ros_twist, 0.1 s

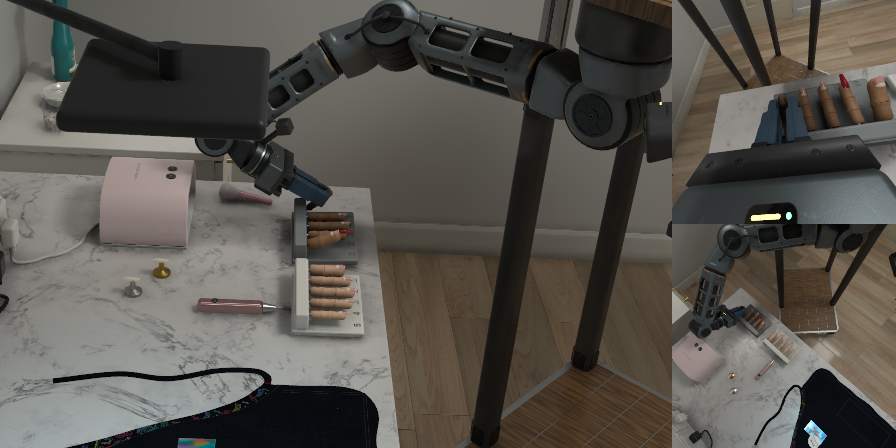R 454 -456 60, -60 62 -50, 71 70 1, 13. Camera 1775 739 1036, -65 -57 -50, -68 73 7

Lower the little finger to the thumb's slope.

twist: {linear: {x: -0.009, y: 0.009, z: -0.008}, angular: {x: -0.31, y: -0.32, z: 0.02}}
gripper: {position: 0.010}
